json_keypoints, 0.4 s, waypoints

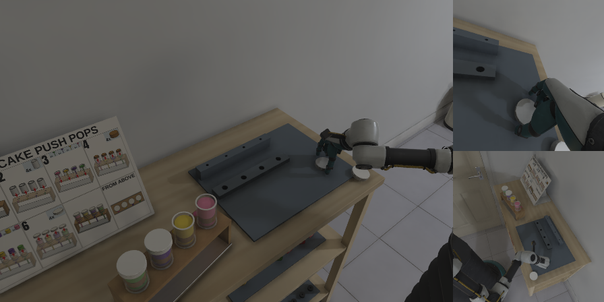R 379 -515 26, 15 8 -99, 41 -91 -1, 51, tips 15 1 124, 15 92 126, 6 43 74, -10 40 66, -21 39 60. Base. Camera 436 407 803, 22 -73 -65, -96 -30 1
{"arm": {"points": [360.5, -524.4, 144.0, 364.2, -482.9, 26.0, 393.2, -547.8, 25.5], "thumb": [15.1, 1.5, 124.5], "index": [15.1, 91.7, 125.5], "middle": [5.7, 43.4, 74.4], "ring": [-9.8, 40.1, 65.7], "little": [-21.3, 38.8, 59.5]}, "base": [0.0, 0.0, 0.000]}

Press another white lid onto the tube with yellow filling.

{"arm": {"points": [355.3, -525.6, 141.3, 360.8, -488.8, 23.3, 386.1, -543.4, 22.8], "thumb": [15.2, 8.0, 124.5], "index": [15.2, 83.3, 125.5], "middle": [5.7, 43.4, 74.5], "ring": [-9.8, 40.2, 65.3], "little": [-21.4, 38.9, 60.0]}, "base": [0.1, 0.1, 0.000]}
